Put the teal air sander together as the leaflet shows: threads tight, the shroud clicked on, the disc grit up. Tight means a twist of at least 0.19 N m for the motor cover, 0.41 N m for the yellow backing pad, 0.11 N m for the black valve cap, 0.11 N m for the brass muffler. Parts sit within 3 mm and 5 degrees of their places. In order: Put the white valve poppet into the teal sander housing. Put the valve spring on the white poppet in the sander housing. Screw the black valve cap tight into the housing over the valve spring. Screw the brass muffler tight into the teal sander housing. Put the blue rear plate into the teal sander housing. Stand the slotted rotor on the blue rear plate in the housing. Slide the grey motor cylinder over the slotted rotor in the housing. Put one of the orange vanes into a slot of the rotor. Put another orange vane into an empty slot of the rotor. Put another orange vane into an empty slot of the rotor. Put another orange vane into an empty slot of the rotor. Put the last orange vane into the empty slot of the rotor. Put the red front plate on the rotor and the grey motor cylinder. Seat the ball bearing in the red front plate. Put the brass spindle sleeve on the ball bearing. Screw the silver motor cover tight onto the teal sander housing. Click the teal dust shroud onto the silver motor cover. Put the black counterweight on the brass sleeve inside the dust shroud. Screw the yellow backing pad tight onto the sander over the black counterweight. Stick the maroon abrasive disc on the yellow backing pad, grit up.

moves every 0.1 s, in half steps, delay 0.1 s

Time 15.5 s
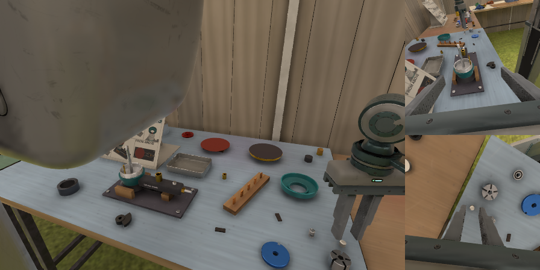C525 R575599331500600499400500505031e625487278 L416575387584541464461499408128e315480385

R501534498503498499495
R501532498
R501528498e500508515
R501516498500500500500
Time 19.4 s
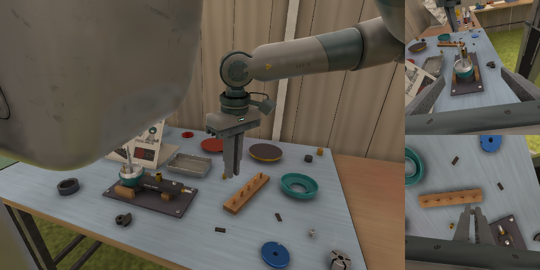C525 R515582366500600500418500443011e600498354 L416575387584541464461499408128e315480385

R367488520502464501500
R367488520501464503500
R369488521501464503500
R369490521499462502500
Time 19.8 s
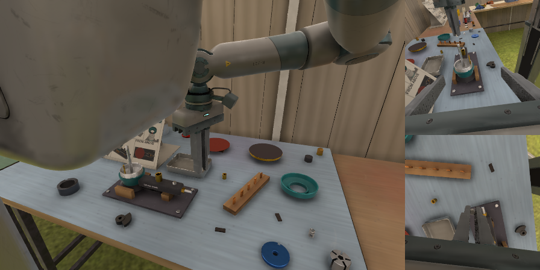C525 R495581370500600500431500428011e581500371 L416576387584541464461499408128e315480385

R372494520500462500500
R378502520500464500500
R397512515502470501500
R422520512502476501500
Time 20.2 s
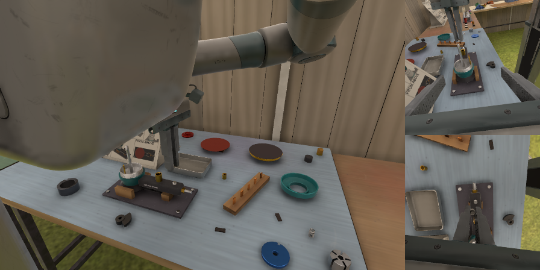C525 R476580374500600500446500416011e561501382 L416576387584541464461499408128e315480385

R453518505
hold
hold
hold
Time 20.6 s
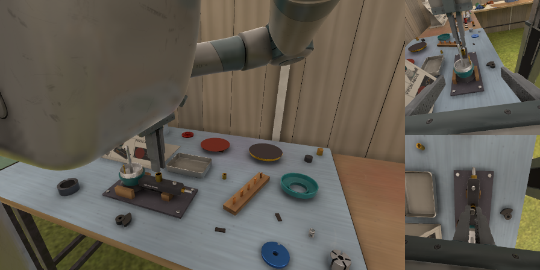C525 R468583375500600500453500412011e551502386 L416575387584541464461499408128e315480385

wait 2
R501502498
R501506498
R501510496500498500500
R500512496
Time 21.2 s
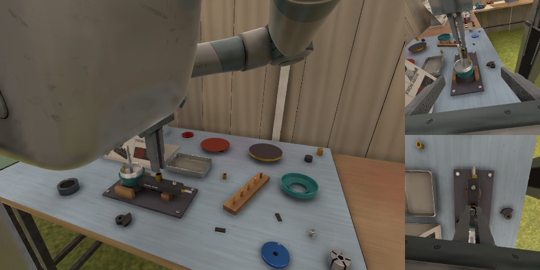C525 R467583375500600500453500412011e551502386 L416575387584541464461499408128e315480385

R500510496
R500508496
R500504496498500499500
hold
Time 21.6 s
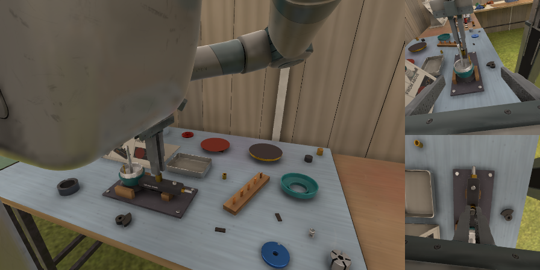C525 R467585375500600500454500411011e550503385 L416575387584541464461499408128e315480385

hold
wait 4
R503498497
hold
hold
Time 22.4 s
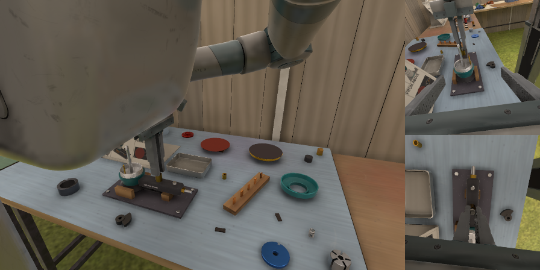C525 R467585375500600499454500411011e550504385 L416575387584541464461499408128e315480385

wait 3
R501500498
R501502496
hold
R501504496
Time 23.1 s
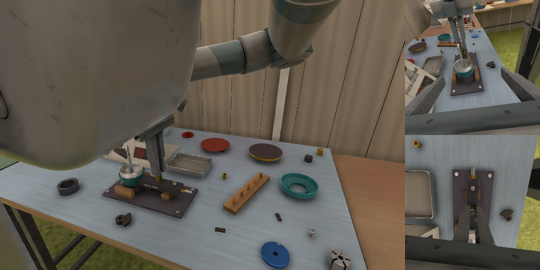C525 R468586375500600499454500411011e550504385 L416575387584541464461499408128e315480385

hold
R501504496
hold
R501504496
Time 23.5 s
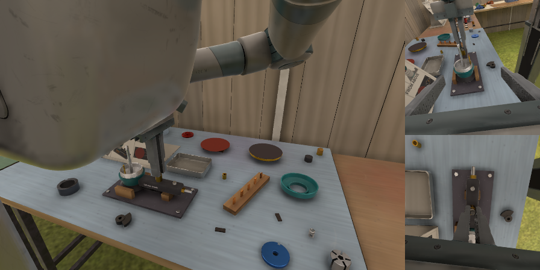C525 R468586375500600499454500411011e550504385 L416575387584541464461499408128e315480385

R501504496
R501506496
R501498496
hold
